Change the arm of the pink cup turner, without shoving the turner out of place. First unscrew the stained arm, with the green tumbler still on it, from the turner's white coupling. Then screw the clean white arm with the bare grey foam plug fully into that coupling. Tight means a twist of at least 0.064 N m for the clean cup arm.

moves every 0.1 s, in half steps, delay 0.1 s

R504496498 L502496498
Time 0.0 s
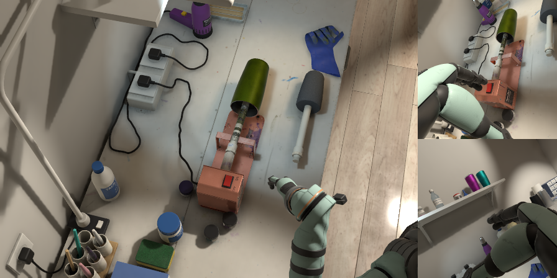C561 R630807482402505481480471594080t513490603i518589604m503589605e748798461 L529820387500600500550500413081t513510603i518411604m503411605e538826314

hold
L498498500502498500500
L490500499502494498500
L480502500505490494500e493512507
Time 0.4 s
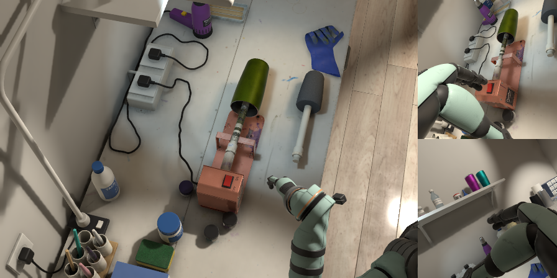C561 R630807482402505481480471594080t513490603i518589604m503589605e748798461 L529820388500600501551501414081t513510603i518411604m503411605e538827314

L472506501507486493500e489520513
L466510502507484491500e489524511
L459514504509480489500e489526513
L455518507509476487500e486530517
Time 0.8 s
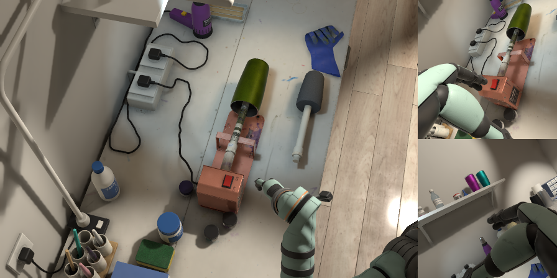C561 R630807482402505481480471594080t513490603i518589604m503589605e748798461 L522822388507600506560501420081t513510603i518411604m503411605e537830315

L448522513507474487500e481530526
L446528521508474485500e479532530
L443534526508474485500e482536538
L444538534508472485500e480536542
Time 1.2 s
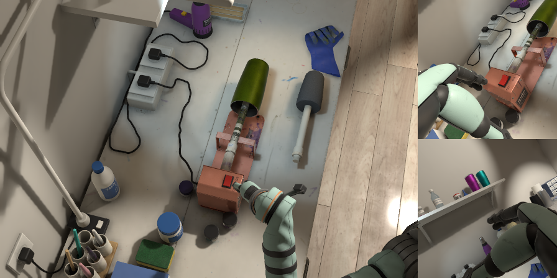C561 R630807482402505481480471594080t513490603i518589604m503589605e748798461 L510828393517597514574496433081t513510603i518411604m503411605e533837320

L445540545506472484500e477534552
L448542555502472484500e473528566
L455542566499472486500e475526572
L462536575497474490500e476518578
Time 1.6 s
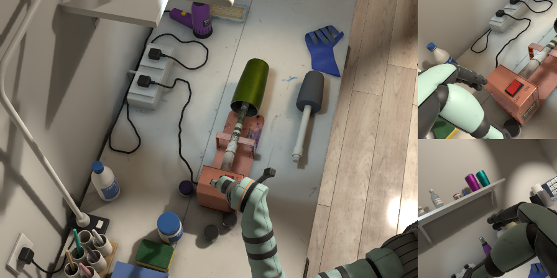C561 R630807482402505481481471594080t513490603i518589604m503589605e748798461 L498838404527594520586486450081t513510603i518411604m503410605e528844331

L468530581495476493500e479510584
L475524588494478497500e483506587
L486510597496484502500e486496593
L501500609e492494600
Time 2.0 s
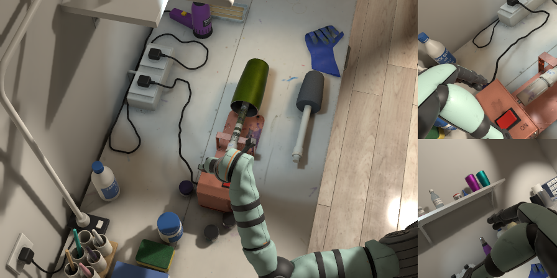C561 R630807482402505481481471594080t513490603i518589604m503589605e748798461 L491845423529594520592479466081t513510603i518411604m503410605e524845349

L518486620504506502500e497484604
L535474628506518501500e505476607
L551460632508526503500e513466608
L563446631507528507500e521454605
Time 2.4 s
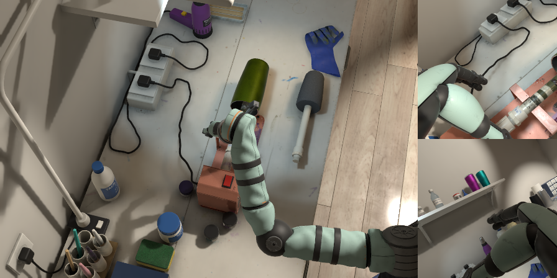C561 R630807482402505481481471594080t513490603i518589604m503589605e748798461 L496842450530594518589479459081t513510603i518411604m503410605e523840371

L570436620507528513500e528446597
L572430606504524519500e535440586
L567438587499512526500e537438570
L554462562493494531500e534450556
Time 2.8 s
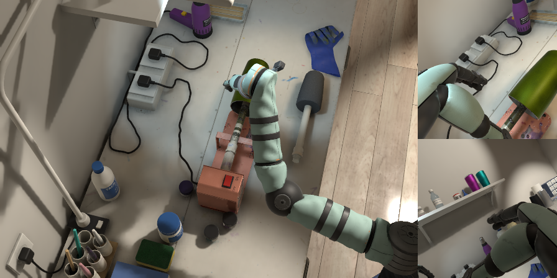C561 R630807482402505481481471594080t513490603i518589604m503589605e748798461 L510829475523596515582489443081t513510603i518411604m503410605e529828392

L533492536489478533500e528470541
L511514513491468533500e516486522
L500524500495468532500e507498511
L497524494497474528500
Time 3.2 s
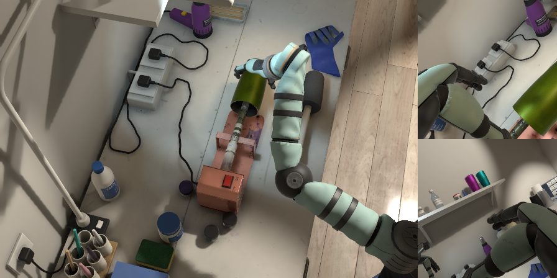C561 R630807482402505481480471594080t513490603i518589604m503589605e748798461 L515829482497600509591507459081t513510603i518411604m503410605e535819400

L497518494498480522500
R502496496 L497514494498486516500
L499506494499492508500
hold
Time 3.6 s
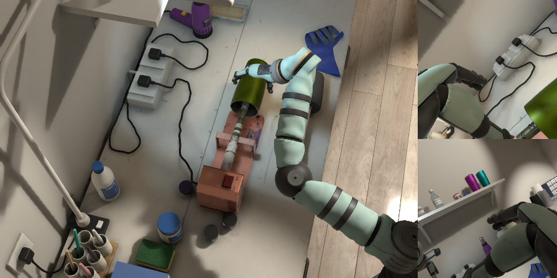C561 R630807482402505481480471594080t513490603i518589604m503589605e748799461 L513834481481598506594520472081t513510603i518411604m503410605e535821401

hold
L502498496500500500500
hold
R502502498 L500504498
R500520502e485492490 L498522502e497536514
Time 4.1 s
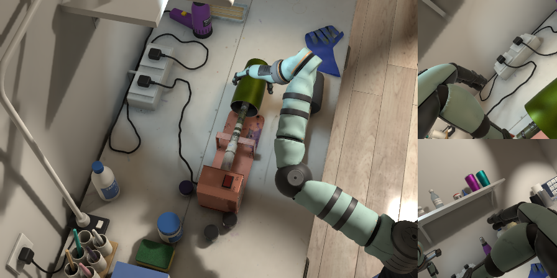C561 R630807482402505481480471594080t513490603i518589604m503589605e748799461 L513834481480598506594520472081t513510603i518411604m503410605e535821401

R498536502498500500500e480498480 L498538502498500500500e490564521
R498536502e486518482 L498540500e486568521
R500520498e513576529 L500518498502500500500e489546513
R507498489502500500500e526604559 L505492492e495518506
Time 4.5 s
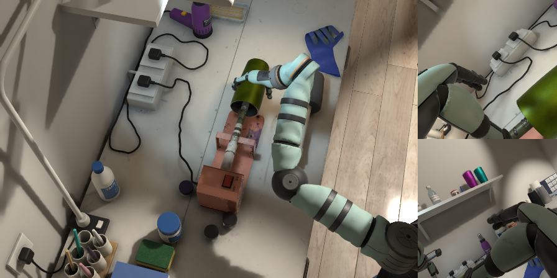C561 R629814483402505481480472594080t513490603i518589604m503589605e746800458 L513842482481598505594520472081t513510603i518411604m503410605e533831404

R513490489e516564538 L509484491502500502500
R511490493502500502500e503516512
hold
hold
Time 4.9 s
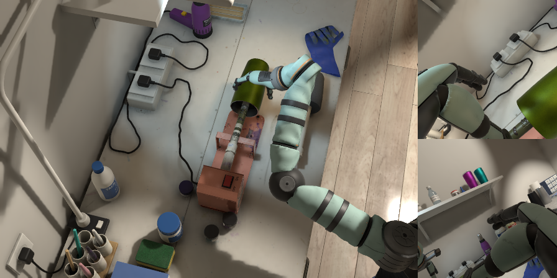C561 R630814482402505481481471594080t513490603i518589604m503589605e750814466 L514840481480598506594521472081t513510603i518411604m503410605e532833403

L500502500
Lt500502499i500497498m500499499
R504496496 Lt500509496i500490495m500493497
Lt500515491i500485491m500489494
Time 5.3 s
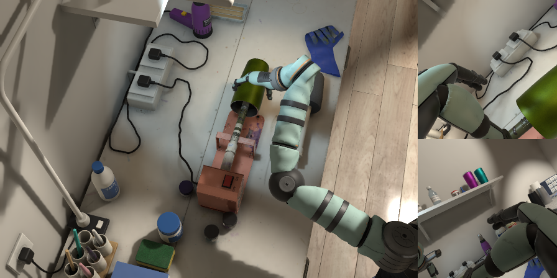C561 R630814482402505481481471594080t513490603i518589604m503589605e749813466 L513841481480598506594521472081t513511603i518411604m503410605e532833404

Lt499516489i500483488m500483489
Lt500512490i500488490m500488491
Lt500507493m500491492
Lm500495495
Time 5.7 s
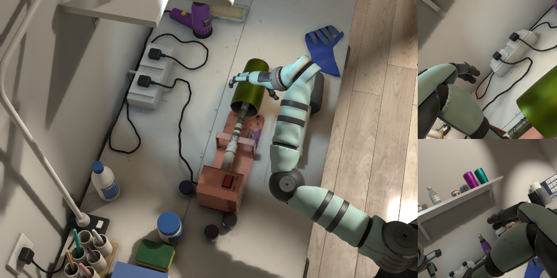C561 R630814482402505481481471594080t513490603i518589604m503589605e750814466 L513841481480598506594521472081t512528592i518393592m503394595e532833404

hold
L500498498t500499502i500502502m500502502
L499504508500500498500t500493506i500508506m500509507
L500514522498500496500t500490508i500509507
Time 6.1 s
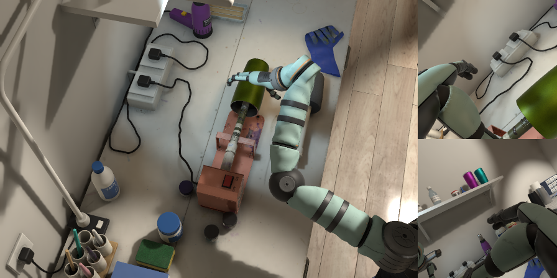C561 R630814482402505481481471594080t513490603i518589604m503589605e750814466 L513841481480598506594521472081t513531589i518391590m503390591e532833404

L495530546497500492500i500504502m500501500
L493548568497500488500t500503497i500500501m500500501
L491564565497500486500t500502498i500503502m500504503
L489576547497500486500t500501499m500504503
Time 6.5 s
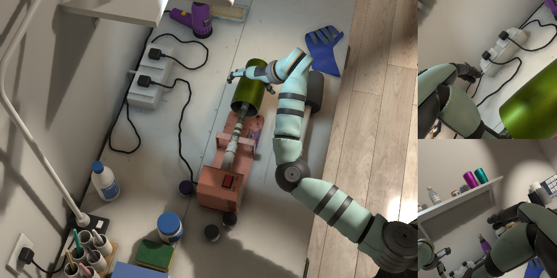C561 R630814482402505481481471594080t513490603i518589604m503589605e749813466 L512848491487599503595514472081t513523596i518397595m503396596e538835413

L489578525499500490500i500504502m500504502
L491574507501500494500t500498501
L494560497500500498500t500498502m500501501
L498542496
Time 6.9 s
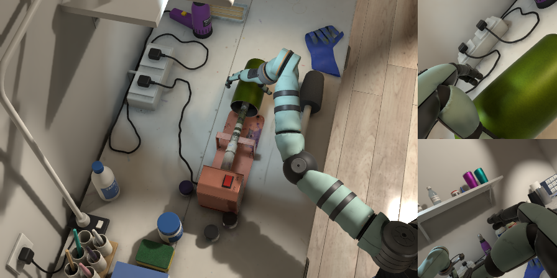C561 R630814482402505481481471594080t513490603i518589604m503589605e750814466 L510866499495600501596505472081t513524595i518401598m503401599e542842418

L500526496
L500516496t500498501i500502501m500502501
L498510498
Lm500501500
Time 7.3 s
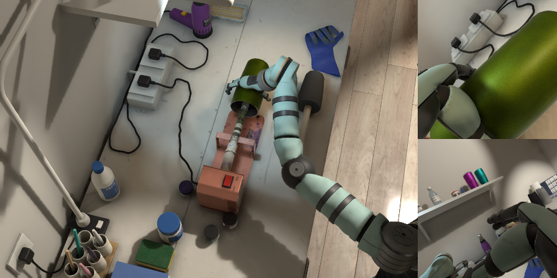C561 R630814482402505481481471594080t513490603i518589604m503589605e750813466 L510872498495600501596505472081t512523596i518402598m503401600e541845418

hold
hold
hold
L494506497
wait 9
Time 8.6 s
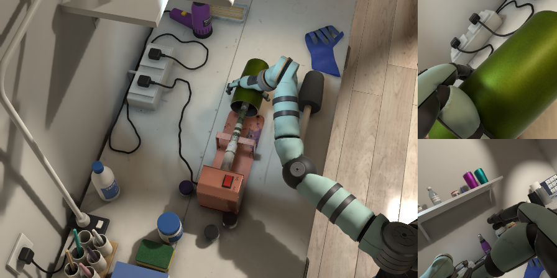C561 R630814482402505481481471594080t513490603i518589604m503589605e749813466 L510872499495600501596505472081t512522597i518403599m503402600e541845418

hold
L494506497501498506500
L494506497505498515500
L496506496506500523500
L498508496507500529500
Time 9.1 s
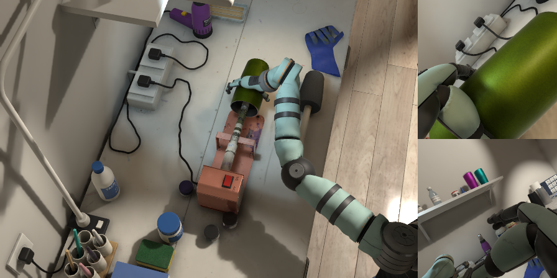C561 R630814482402505481481471594080t513490603i518589604m503589605e749813466 L510872499488599504595513473081t512521597i518403599m503402600e540846417

L498508496509500533500
L498508496509500533500e489512489
L496508496509500533500
L496508498509500533500
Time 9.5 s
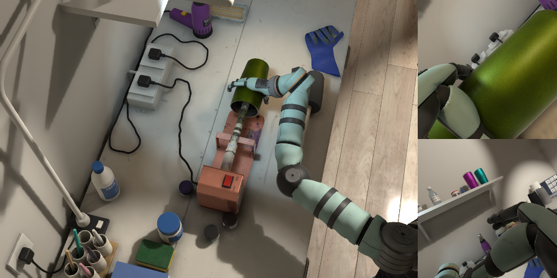C561 R630814482402505481481471594080t513490603i518589604m503589605e750814466 L510872499465593510589536474081t512521597i518403599m503402600e538849414

L496508498508500535500
L496506496509500533500
L496506496509500527500
L496504498506500519500
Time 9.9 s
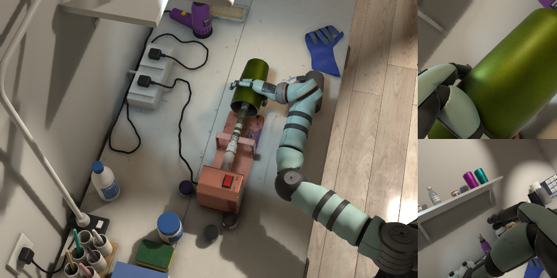C561 R630814482402505481481471594080t513490603i518589604m503589605e750814466 L510872499444581516578558477081t512521597i518403599m503402600e536852412

L494502497503498510500
hold
hold
hold
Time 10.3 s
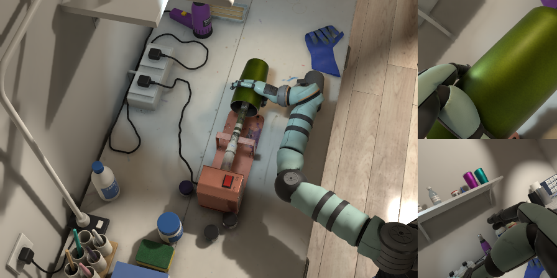C561 R630814482402505481481471594080t513490603i518589604m503589605e750814466 L510873499439577517574564479081t512521597i518403599m503402600e537854412

Lt500499500
Lt501501499i500496498m500497498
L496500496500500500500t500506495i500491494m500491494
Lt500509494i500488492m500488492
Lt500507493i500491493m500491493
Lt500504495m500495496
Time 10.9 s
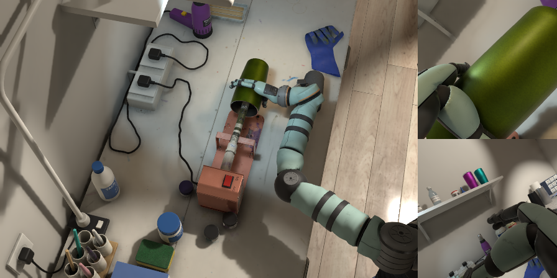C561 R630814482402505481481471594080t513490603i518589604m503589605e750814466 L510873499439577517574564478081t513528592i518395594m503394595e536854412

L496496498
hold
hold
L505486494t501501499
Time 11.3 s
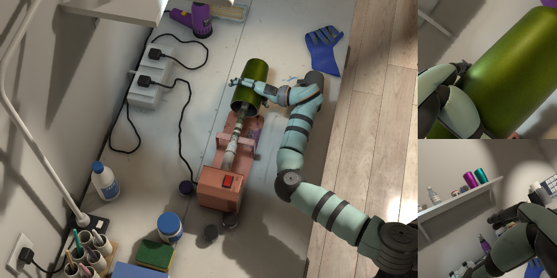C561 R630814482402505481481471594080t513490603i518589604m503589605e750814466 L510873499439577518574564478081t513531588i518390590m503390591e536854412

L517470490
L535446475500500498500t500501500e496484496
L544430458499500494500t499500501e489480487
L529436431495500485500e475484465
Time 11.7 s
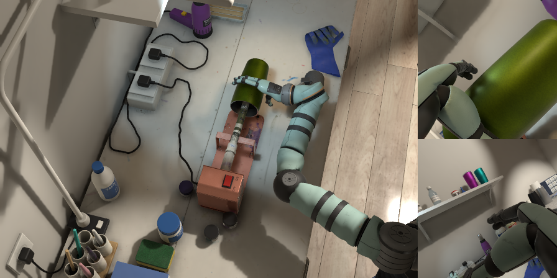C561 R630814482402505481481471594080t513490603i518589604m503589605e750814466 L513867497439577518574563478081t514532588i518390590m503389591e536852411

L503456408494500477500
L486480402504500476500
L483500410518500480500
L483516426528500483500
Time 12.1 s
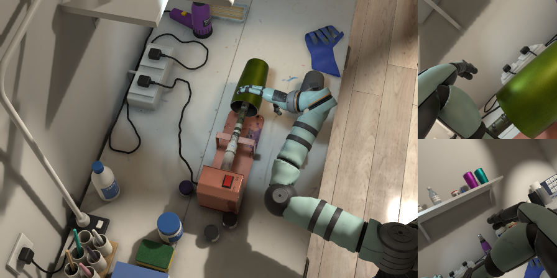C561 R630814482402505481481471594080t513490603i518589604m503589605e750814466 L516858479451585519582553477081t513531589i518390590m503389591e528850398

L486524442529498487500
L490520459523498492500
L494512475515498495500
L497506488508498497500
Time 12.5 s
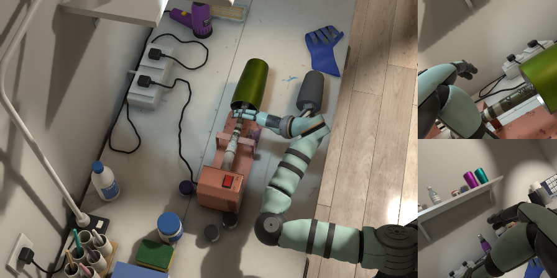C561 R630814482402505481481471594080t513490603i518589604m503589605e750814466 L513862467459584536587548487081t513531589i518390590m503389591e522851381

L500500496502500498500
hold
hold
hold
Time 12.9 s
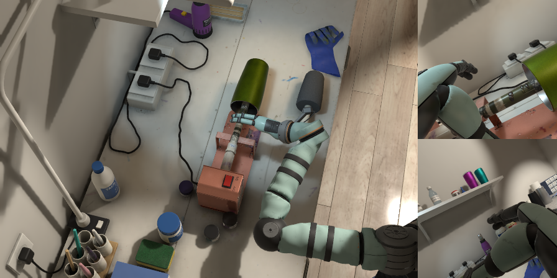C561 R630814482402505481481471594080t513490603i518589604m503589605e750814466 L513863466460583538587547489081t513531589i518390590m503389591e522852378

hold
L502494496
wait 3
Lt504497502i500499500
Lt527480509i501496498m500498500
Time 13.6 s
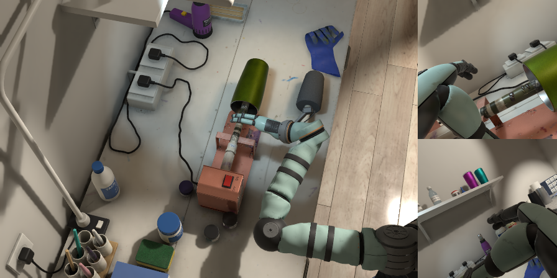C561 R630814482402505481481471594080t513490603i518589604m503589605e750814466 L513863466460583538587547489081t513531589i518390590m503389591e522851378

L502496498t550452505i503493495m500492500
Lt551425488i504494495m500484496
Lt523412470i503494495m500486495
Lt489426467i502496496m500494498
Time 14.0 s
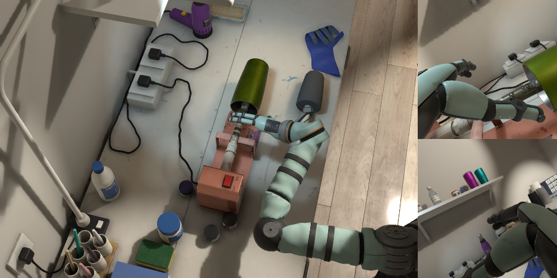C561 R630814482402505481481471594080t513490603i518589604m503589605e750814466 L513863466460583538587547489081t562489595i521384585m503379590e522851378

Lt476456480
Lt482482493m500499499
Lt492494498
L496504502t494496499
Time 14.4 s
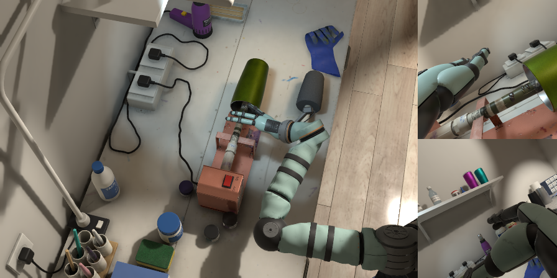C561 R630814482402505481481471594080t513490603i518589604m503589605e750814466 L513863466460583538587547489028t553417563i522380582m503373587e522851378

L489518507t495498500
L482534514e501512506
L476544522t498499500e503516510
L474544521e503520508
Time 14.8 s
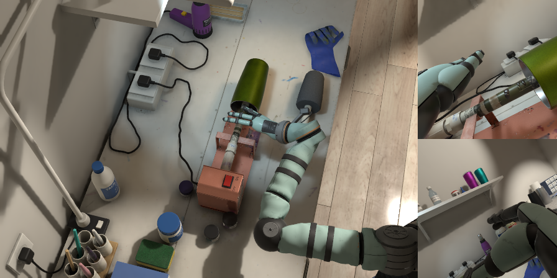C561 R630814482402505481481471594080t513490603i518589604m503589605e750814466 L510868468460583538588547489025t547413563i522380582m503371586e522853379

L478538516
L487534511
L496532504t501500500
L500528498
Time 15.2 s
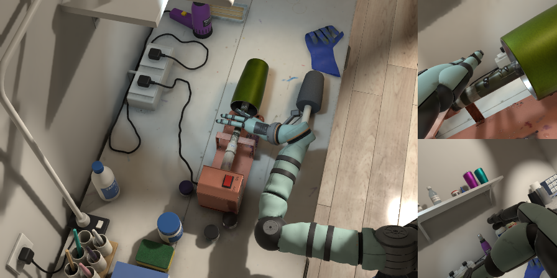C561 R630814482402505481481471594080t513490603i518589604m503589605e750814466 L506877472460583538588547489025t547413563i522380582m503371585e522857380

L502526498
L513516495
L529506491t499500501m501501501
L539504488t498500501m500501502
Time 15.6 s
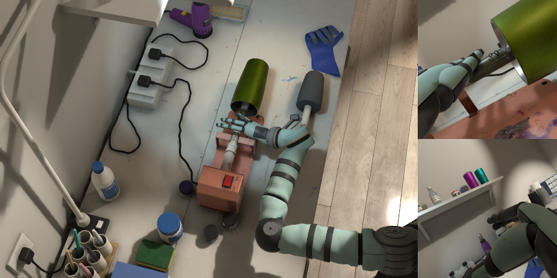C561 R630814482402505481481471594080t513490603i518589604m503589605e750814466 L506882472460583538587548489025t548413562i522380582m504371584e523859380

L544502486m499501502
L546502487t500501500m498503504e503510508
L546502487t501500500m498504505
L535498490t501500500m497504505
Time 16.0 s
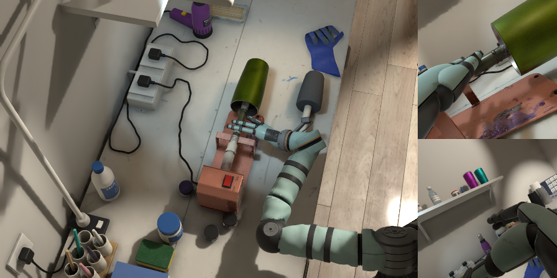C561 R630814482402505481481471594080t513490603i518589604m503589605e750814466 L515882469459583538587548489028t546413563i523378580m506367580e523861381

L519490496m497505506
L504478498t499500500i498503503m497505507
L500464498i499502502m497506507
L502464498i500500501m498506507
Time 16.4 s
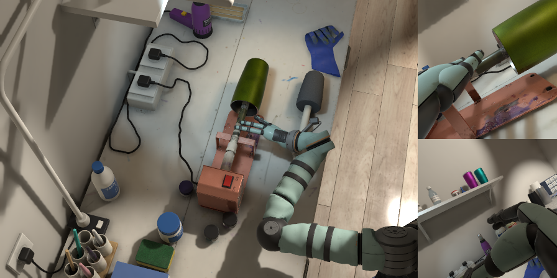C561 R630814482402505481481471594080t513490603i518589604m503589605e750814466 L519880468459583538587548489026t547413563i522380581m503369583e524862382

L502480496i500499500m501501501
Lm502498498
Li500499499
Li500499498
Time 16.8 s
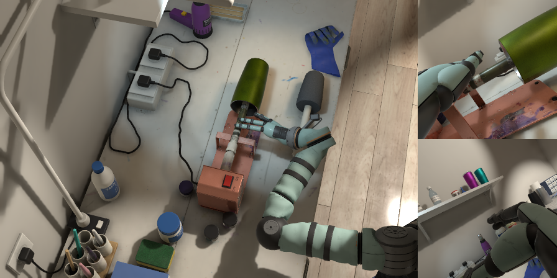C561 R630814482402505481481471594080t513490603i518589604m503589605e750814466 L519876468460583538587547489025t547413562i522379582m503373588e523860382

L488498503
L461498510
L442500514i501499499
L438500516e496484496
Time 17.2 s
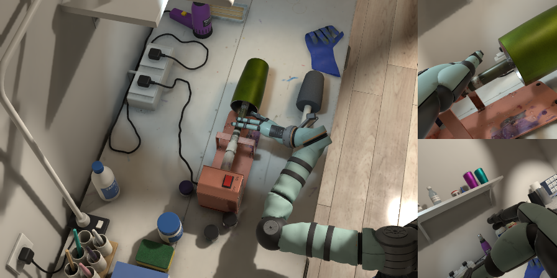C561 R630814482402505481481471594080t513490603i518589604m503589605e750814466 L515876469460583538588547489025t547413562i522380583m504371586e523860381

L453506511
L479520504i500499498
L496528498
L502526498
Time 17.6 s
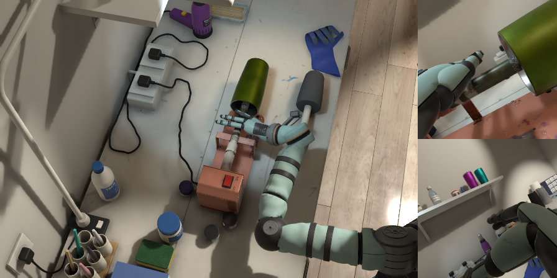C561 R630814482402505481481471594080t513490603i518589604m503589605e750814466 L505879472460583538588547489025t547413562i523379581m504371586e523858380

L513516495i500499499
L527508491m500500499
L539504488
L546504487i499500499m498502502
